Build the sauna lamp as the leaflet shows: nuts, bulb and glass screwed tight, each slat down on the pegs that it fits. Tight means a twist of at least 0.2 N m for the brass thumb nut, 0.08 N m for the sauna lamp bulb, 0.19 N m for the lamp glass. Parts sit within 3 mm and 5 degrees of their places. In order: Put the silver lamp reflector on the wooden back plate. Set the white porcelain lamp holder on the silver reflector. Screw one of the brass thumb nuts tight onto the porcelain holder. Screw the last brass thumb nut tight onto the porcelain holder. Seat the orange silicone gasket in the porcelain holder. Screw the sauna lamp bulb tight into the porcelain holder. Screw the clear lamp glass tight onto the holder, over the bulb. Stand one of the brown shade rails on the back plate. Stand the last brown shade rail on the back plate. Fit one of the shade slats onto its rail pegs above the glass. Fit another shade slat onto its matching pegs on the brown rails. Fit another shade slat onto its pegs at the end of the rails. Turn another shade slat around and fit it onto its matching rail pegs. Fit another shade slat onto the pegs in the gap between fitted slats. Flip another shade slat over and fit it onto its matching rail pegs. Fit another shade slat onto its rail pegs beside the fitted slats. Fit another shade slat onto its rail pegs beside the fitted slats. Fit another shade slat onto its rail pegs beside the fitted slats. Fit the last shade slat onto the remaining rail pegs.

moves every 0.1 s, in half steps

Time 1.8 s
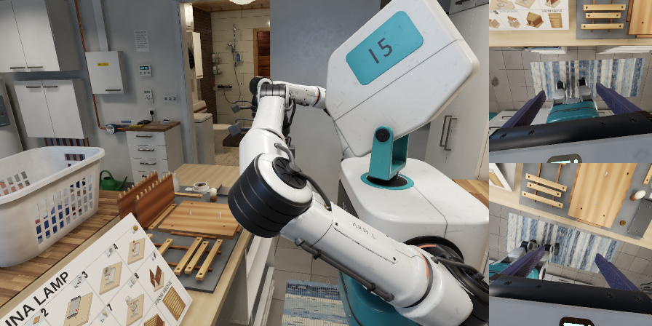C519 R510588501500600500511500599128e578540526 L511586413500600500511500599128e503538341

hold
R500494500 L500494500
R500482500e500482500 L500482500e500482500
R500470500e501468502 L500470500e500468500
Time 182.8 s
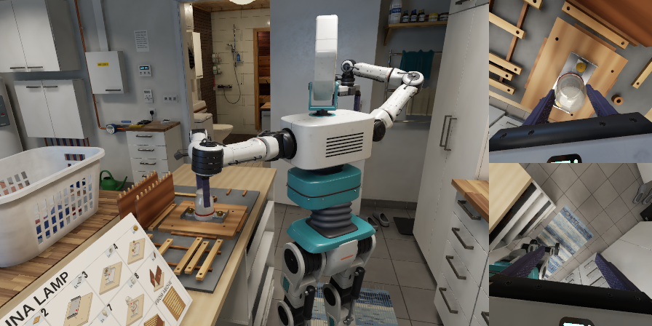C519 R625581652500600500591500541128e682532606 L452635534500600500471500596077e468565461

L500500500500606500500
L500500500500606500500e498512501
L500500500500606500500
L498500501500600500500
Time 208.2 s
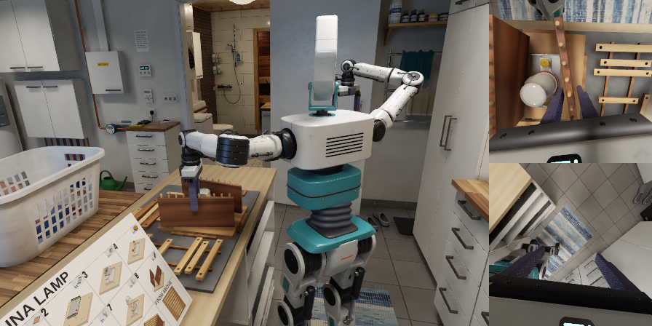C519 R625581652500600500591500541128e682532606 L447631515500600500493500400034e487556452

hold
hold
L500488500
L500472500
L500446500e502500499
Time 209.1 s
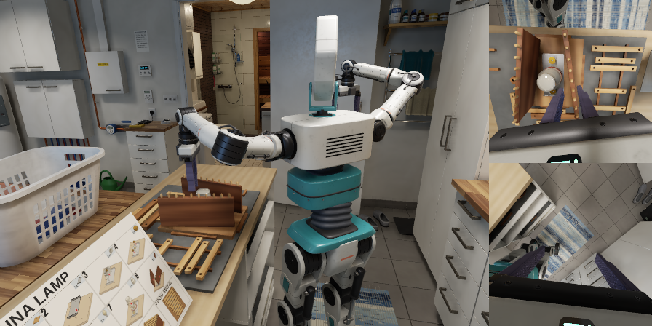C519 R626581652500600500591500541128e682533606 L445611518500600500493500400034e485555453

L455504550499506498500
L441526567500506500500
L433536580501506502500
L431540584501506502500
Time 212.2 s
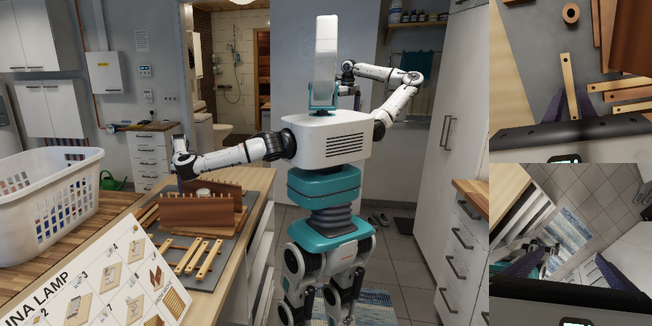C519 R625581652500600500591500541128e682532606 L420653594500600500475500403032e442593522

L500500500500500500478
hold
hold
hold
hold
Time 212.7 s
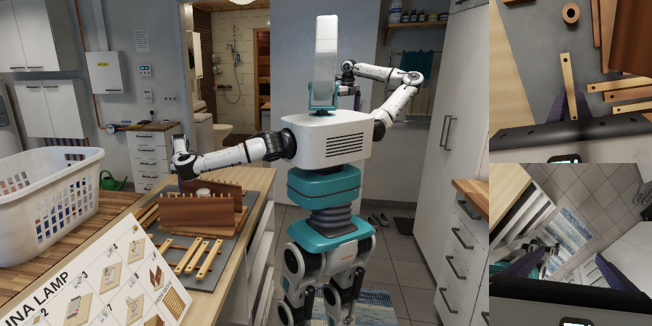C519 R625581652500600500591500541128e682532606 L420654594500600500475500403020e442593522

hold
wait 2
L502486499
L506470498500502500500
L522450496500510500500
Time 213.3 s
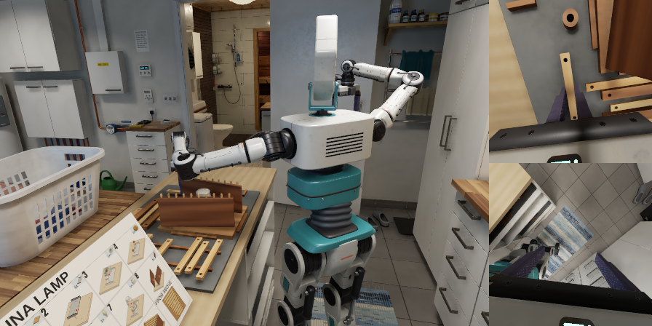C519 R625581652500600500591500541128e682532606 L421649594500600500473500404020e442592522

L541432491500518500500
L556418487499526498500
L566410484499530498500
L569408481499532498500e495468494
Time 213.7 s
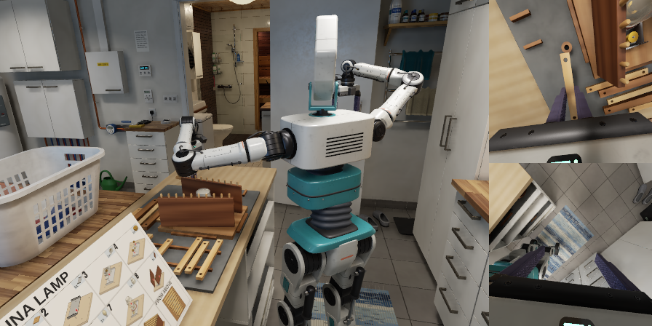C519 R625581652500600500591500541128e682532606 L434630591499600501454500411020e441587519

L567408473499534498500e495452487
L565414457499538498500e497456474
L561426435498546497500e501460456
L549444413498562497500
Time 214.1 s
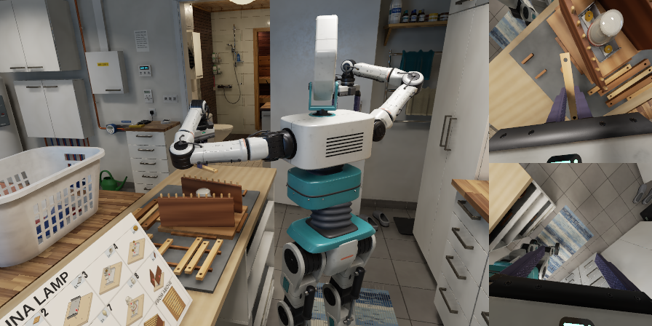C519 R625581652500600500591500541128e682532606 L448613579499600500428499431020e440577513

L538462399498574497500
L528480389498576497500
L518492384498574497500
L514496382499572498500
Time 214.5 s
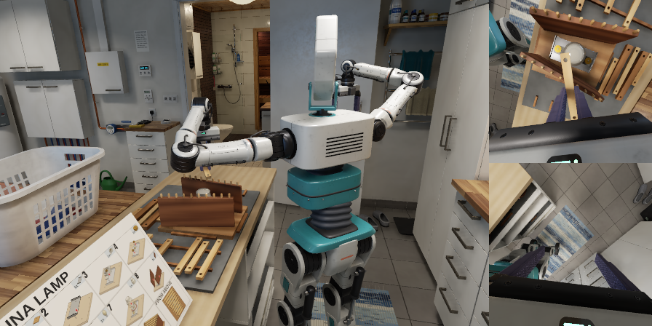C519 R625581652500600500591500541128e682532606 L453609554499600500402499482020e447572489

L513500383499568498500
L512508399499560498500e589462387
L508514420499550498500e588458411
L504520454499528498500e563464448
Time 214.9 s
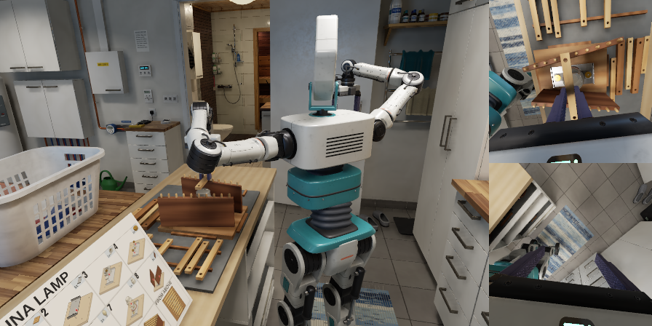C519 R625581652500600500591500541128e682532606 L455611534500600500403500523020e466564464

L502524483499508498500e534472476
L500516497e512482493
hold
hold
hold
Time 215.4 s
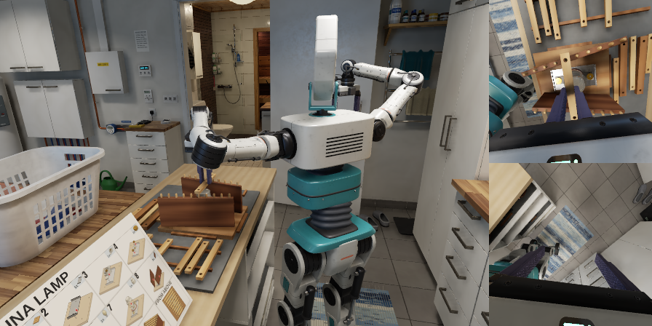C519 R625581652500600500591500541128e682532606 L456614533500600500403500524020e470559461

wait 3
L499500498
L499502498500502500500
L499508498
L500512500
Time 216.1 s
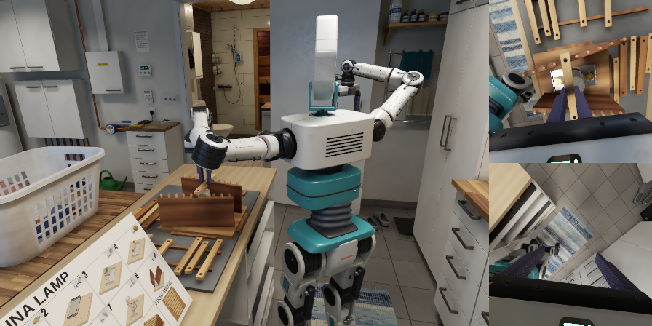C519 R625581652500600500591500541128e682532606 L455614533500600500403500525020e471560461

L500514500
L500516500
L500514500
L500512500
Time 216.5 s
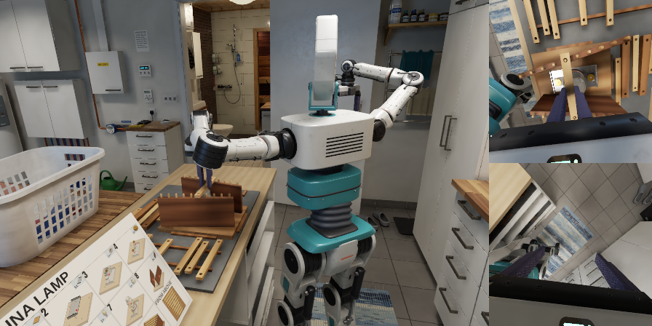C519 R625581652500600500591500541128e682532606 L455618533500600500403500525020e471559460

hold
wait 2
L500500500500500500515
L500500500500500500508
hold
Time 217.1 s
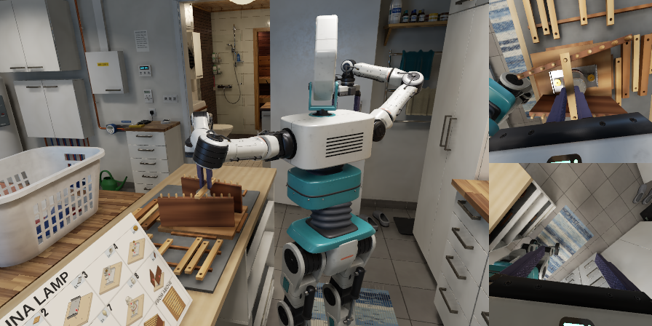C519 R625581652500600500591500541128e682532606 L455618533500600500403500525020e471559460

hold
hold
hold
hold
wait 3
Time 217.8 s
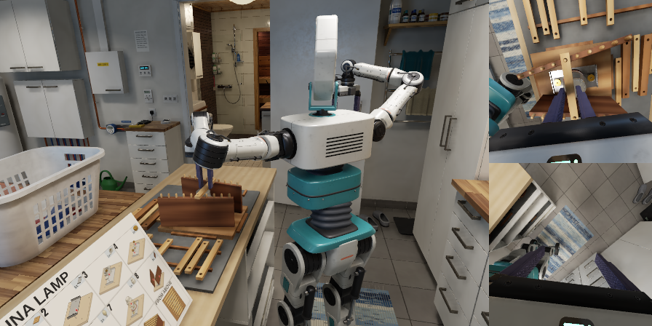C519 R625581652500600500591500541128e682532606 L455618533500600500403500525028e471559460

L500486500
L498472501500498500500
L491460507500492500500
L483456514500478500494
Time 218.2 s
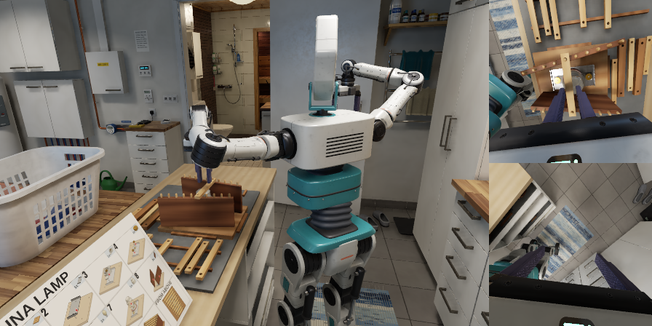C519 R625581652500600500591500541128e682532606 L454611534500600500402500520028e470559461

L467474526500448500500e474482528
L453498537500418500488
L441514544500402500500
L436522548501398502484
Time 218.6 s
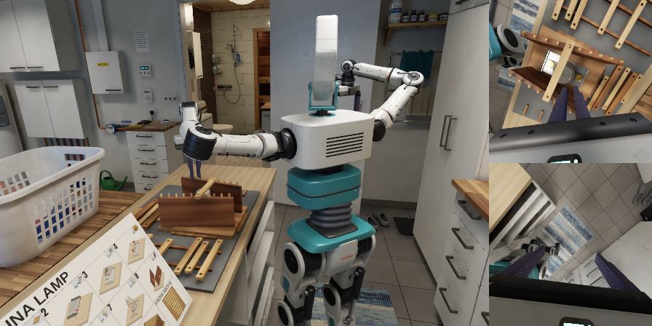C519 R625581652500600500591500541128e682532606 L443611542501600500409501458012e462556469

L435530551500398503500
L434538552500396503500e452528555
L431544551501396502500e454542554
L431548551501396502497e458554556
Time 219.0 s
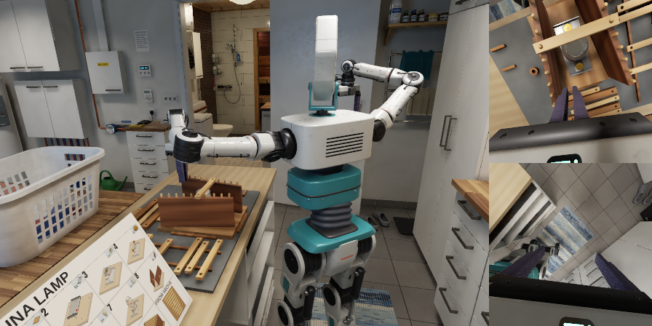C519 R625581652500600500591500541128e682532606 L428620554501600500468500405007e452562482

L433550550501396502500
L434550552500396503500
L434550552500396503500
L433552550500398503493
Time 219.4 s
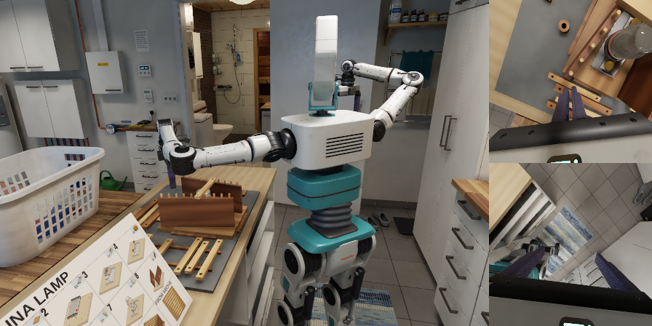C519 R625581652500600500591500541128e682533606 L413632565502600500546499411000e444577496

L431552551501398504500
L434550552499398506500
L442546546500406503500
L451542538500420503500
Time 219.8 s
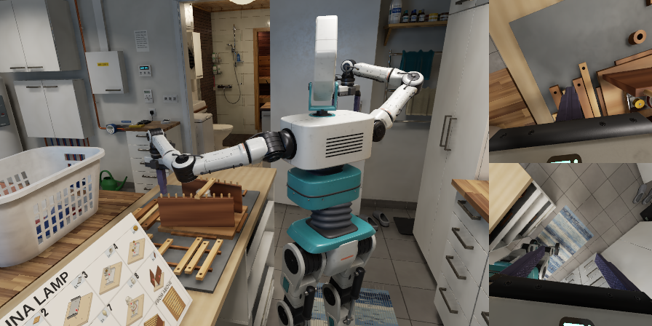C519 R625581652500600500591500541128e682533606 L400643575502600500594499466000e442590513

L467536523500454503500
L485528510501486504500
L494514502501498504500
L498504501
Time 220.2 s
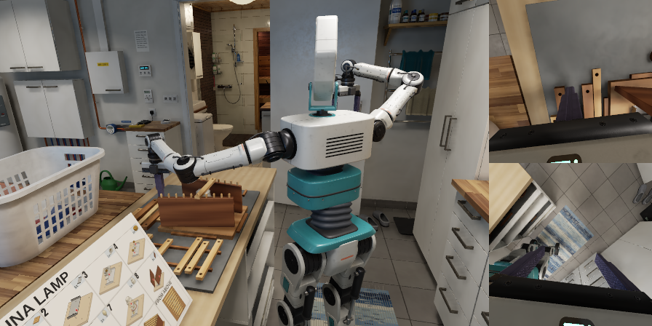C519 R625581652500600500591500541128e682533606 L397648577500600500598500479000e442593518

hold
hold
hold
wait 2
L500508500
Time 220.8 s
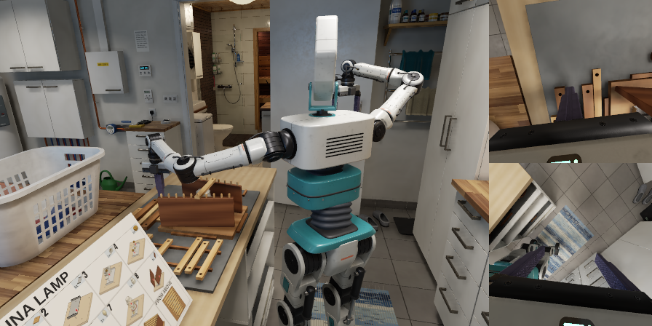C519 R625581652500600500591500541128e682533606 L397648577500600500598500479000e442593518

L500518500
L500524500
L500524497500502500500
L497516487
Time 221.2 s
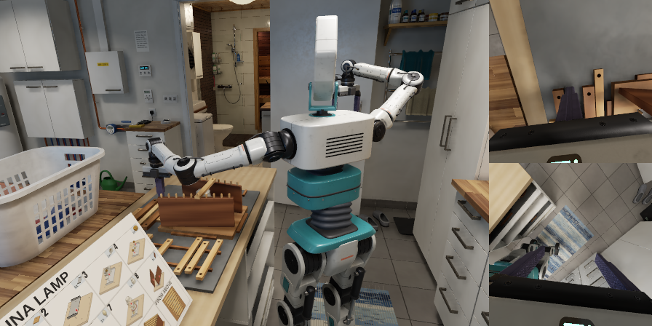C519 R625581652500600500591500541128e682533606 L397653576500600500598500478000e442594517

L493504478
L492500473
L495500474
L496500478
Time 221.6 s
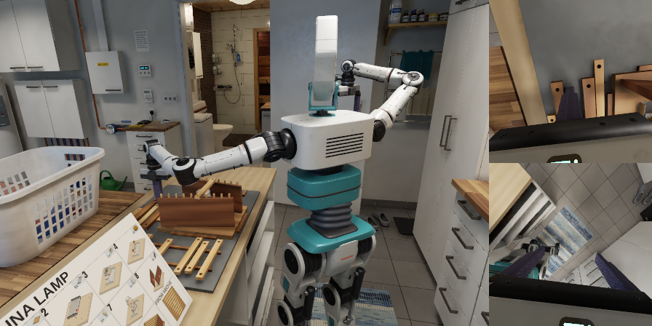C519 R625581652500600500591500541128e682533606 L396654571500600500598500478000e442593513

L495498481
L498490491
L500480500
L501474504
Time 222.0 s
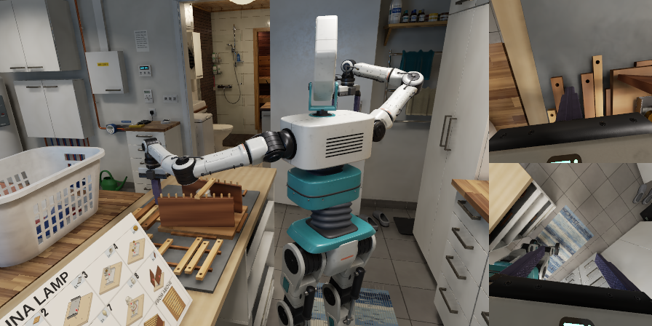C519 R625581652500600500591500541128e682533606 L395650569500600500598500478000e442591511

L502476506
L501488504
hold
L500500500
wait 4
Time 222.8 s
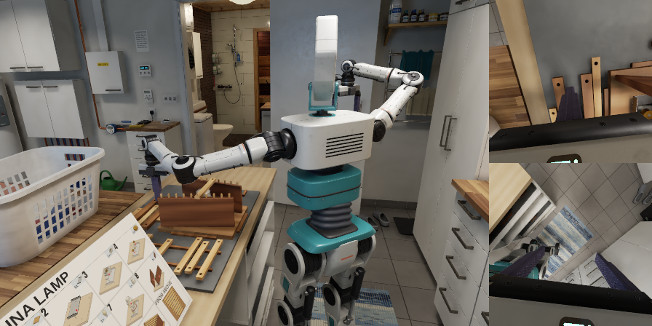C519 R625581652500600500591500541128e682533606 L395648570500600500598500478000e442591512

L489498496
L477496493
L456492486
L440488481500502500500
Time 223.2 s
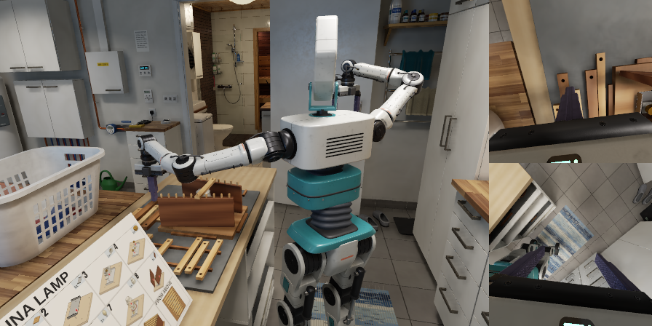C519 R625581652500600500591500541128e682533606 L390647568500600500598500478000e442591515

L437490478500504500500
L444496480
L463508488
L483518495
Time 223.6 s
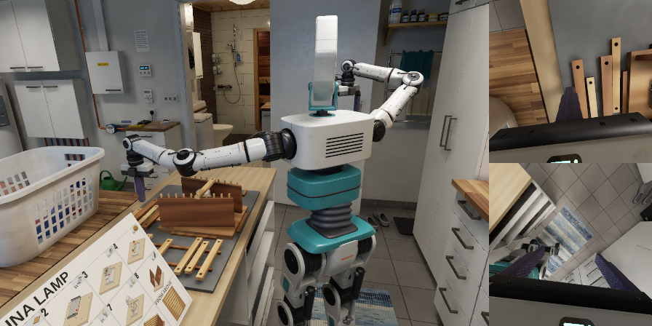C519 R625581652500600500591500541128e682533606 L379646564501600500597499476000e441589524

hold
L497504500
hold
hold
hold
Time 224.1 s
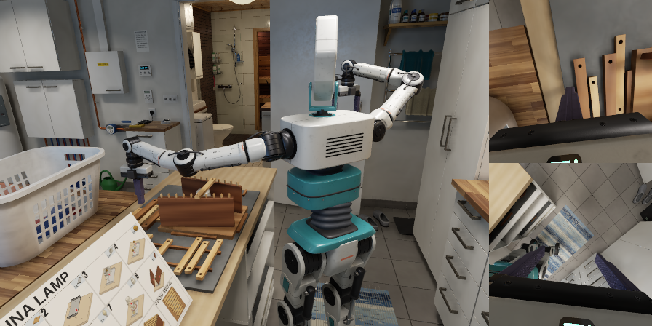C519 R625581652500600500591500541128e682533606 L378648564500600500597500476000e441589524

hold
hold
L503508500500502500500
L503518500
L502524499
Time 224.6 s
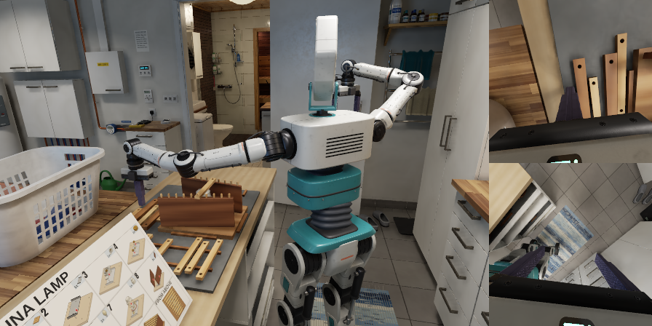C519 R625581652500600500591500541128e682533606 L378651564500600500597500475000e441590524

L499524496
L496516488
L494506479
L493500472
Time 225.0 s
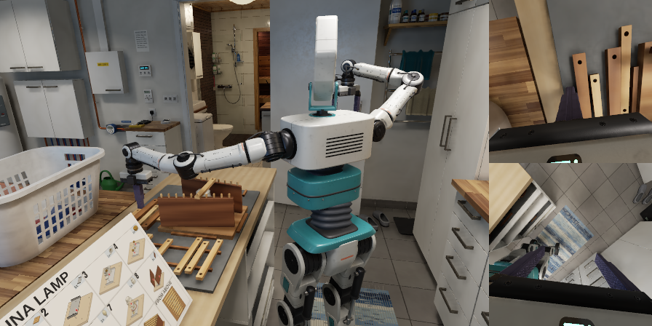C519 R625581652500600500591500541128e682533606 L377654561500600500597500475000e441591522

L493500472
L494500477
L494498482
L498490491
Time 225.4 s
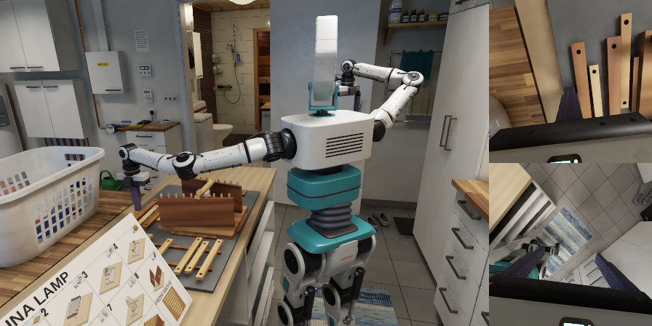C519 R625581652500600500591500541128e682533606 L376653556500600500597500475000e441590519

L501480502
L502476506
L502478506
L500486503
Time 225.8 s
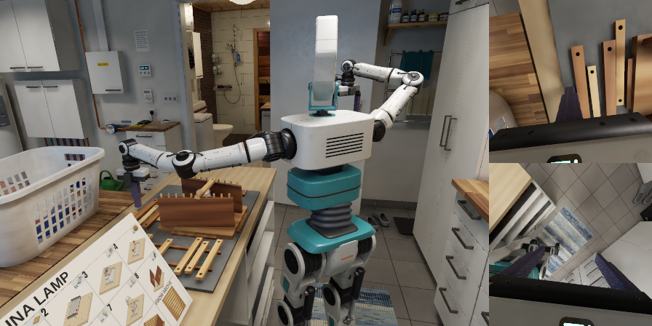C519 R625581652500600500591500541128e682533606 L377648557500600500597500475000e441589519

hold
hold
hold
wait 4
Le498488494
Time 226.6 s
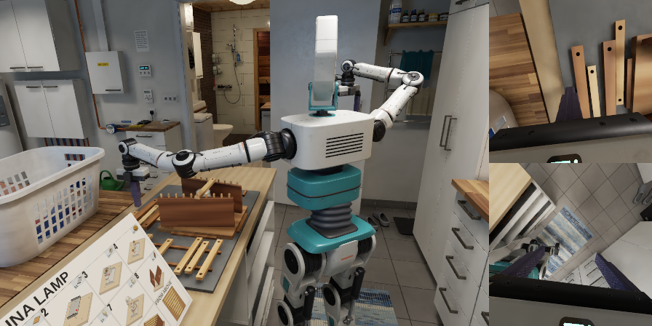C519 R625581652500600500591500541128e682533606 L376648557500600500597500475000e441588519

Le498480491
hold
Le499484493
Le498482494
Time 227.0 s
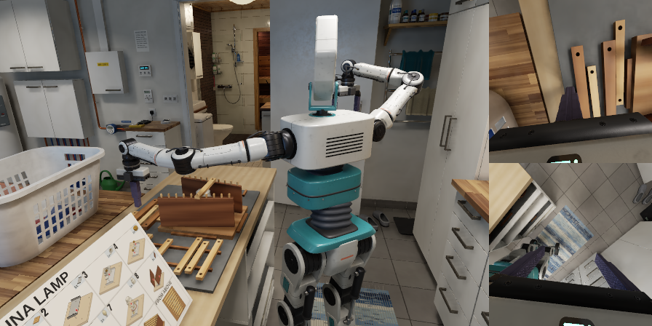C519 R625581652500600500591500541128e682533606 L376648557500600500597500475000e440585518

Le499480493
hold
Le499484498
hold
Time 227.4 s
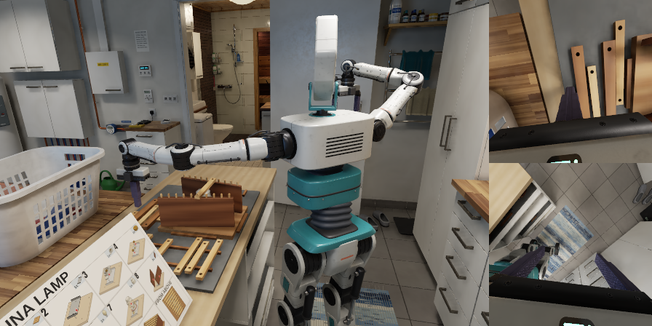C519 R625581652500600500591500541128e682532606 L376648557500600500597500475000e440581517

Le500486497
hold
hold
hold
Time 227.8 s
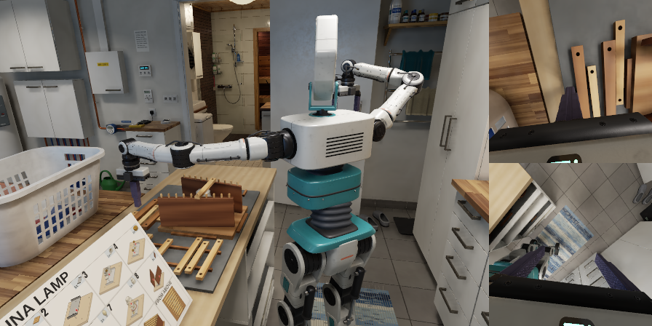C519 R625581652500600500591500541128e682532606 L376648557500600500597500475000e440579517

L502490496
L504480492498506501500
L508480484498530501500
L511488476500556500514
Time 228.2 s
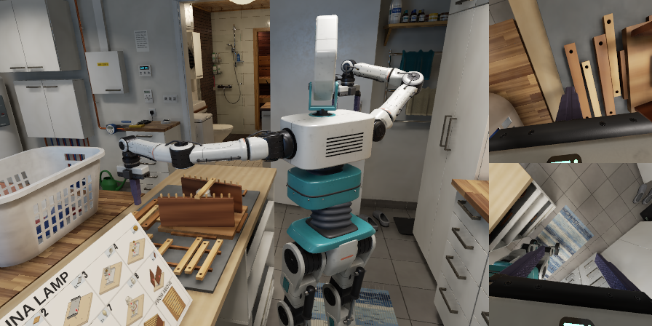C519 R625581652500600500591500541128e682532606 L378645554499600499592501460000e440578514

L516496465500578497507
L521500456499590498508
L523502452500594500500
L521500453502596499497
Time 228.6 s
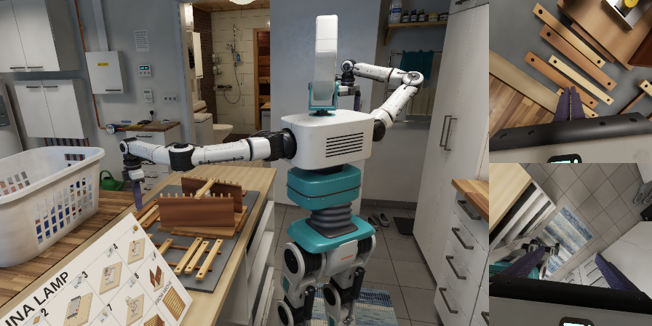C519 R625581652500600500591500541128e682532606 L382645545499600500545500411004e442577501

L517500454502596499500
L514502456500596500508
L508500458499598498500
L503500462499598498503
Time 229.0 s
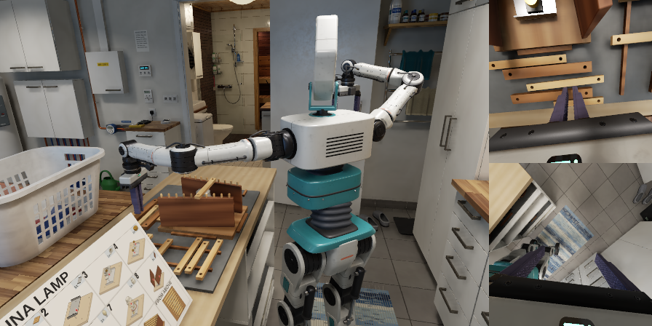C519 R625581652500600500591500541128e682532606 L385644535500600500472500404015e446575491

L497500464500596500500
L493500465500596500505
L482500464500596500500
L469502461499596498506
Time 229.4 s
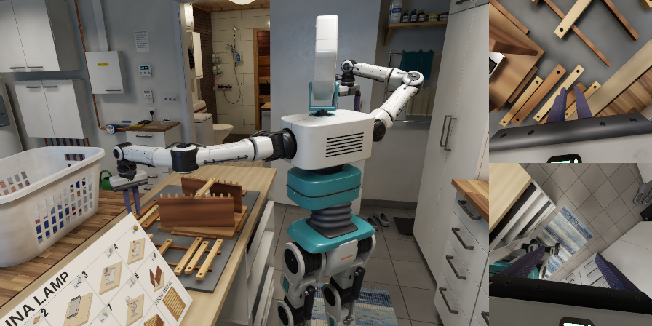C519 R625581652500600500591500541128e682532606 L382645527499600500414500449026e447573488

L456502463499596498500
L445500469500592500504
L443502476500582500500
L448506485498568501500
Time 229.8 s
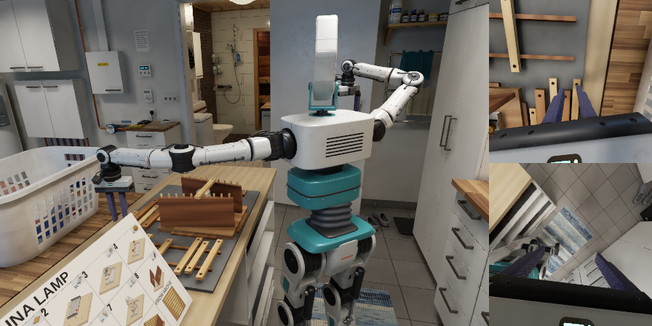C519 R625581652500600500591500541128e682532606 L370645520501600501401501512030e443577498

L467514493498542501500
L485522497498516501500
L492516496
hold
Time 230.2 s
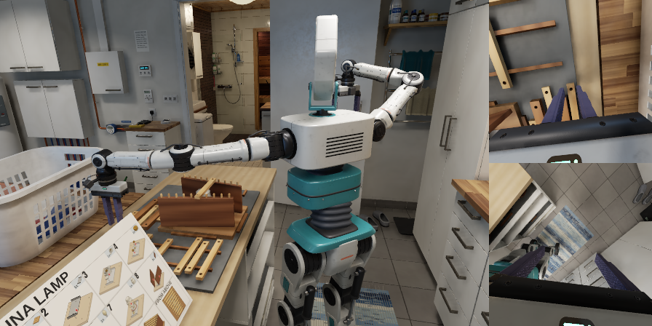C519 R625581652500600500591500541128e682532606 L367649519501600500403501525030e441579508

hold
hold
L498500501
hold
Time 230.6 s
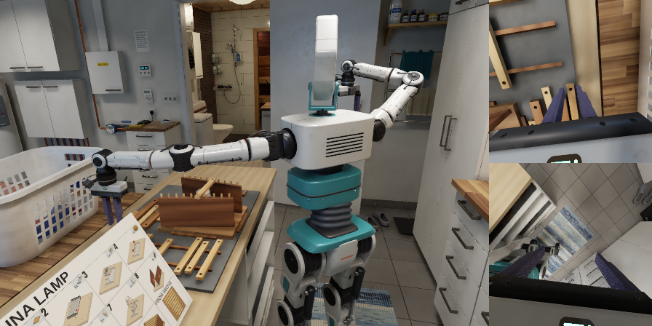C519 R625581652500600500591500541128e682532606 L367649519500600500403500524030e441579508

hold
hold
R500496500 L498502501
L498506501
R500498500 L498512501
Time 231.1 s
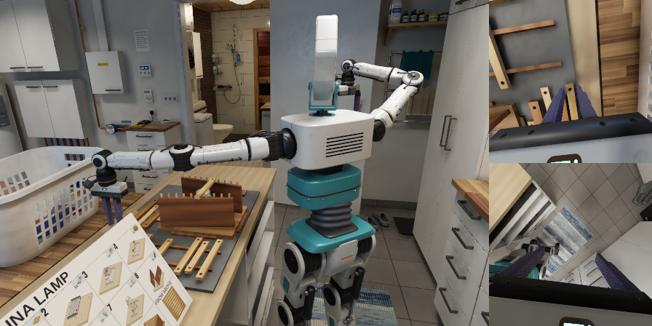C519 R625581652500600500591500541128e682532606 L367649520500600500403500524030e441579509

L498516501
L500518500
L502518499
L500510500
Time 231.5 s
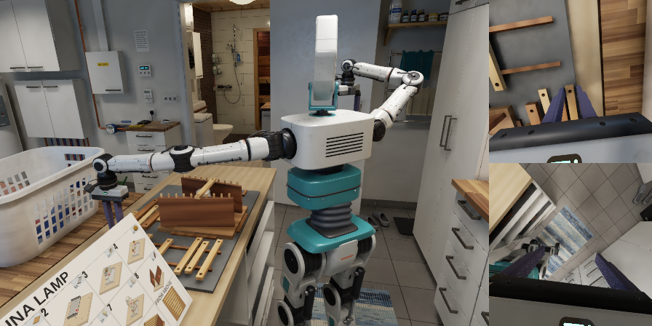C519 R625581652500600500591500541128e682532606 L367653520500600500403500524030e441581510

hold
L500500500
L500500500500500500480
hold
hold
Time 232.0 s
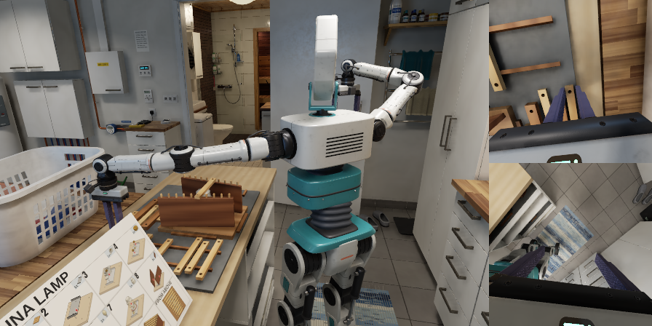C519 R625581652500600500591500541128e682532606 L367653520500600500403500524021e441581510

hold
hold
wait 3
L500488500
L500470500
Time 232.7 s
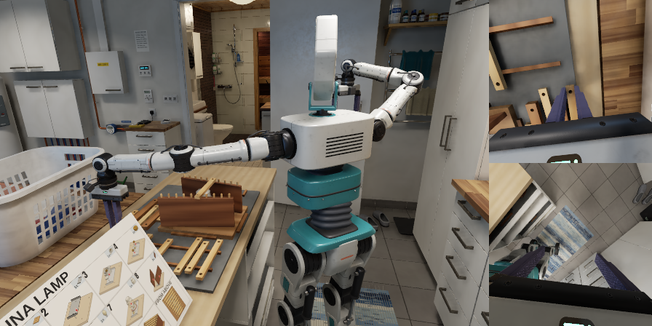C519 R625581652500600500591500541128e682532606 L367651520500600500403500524020e441580510

L502444499
L507422499
L523406497
L539398495
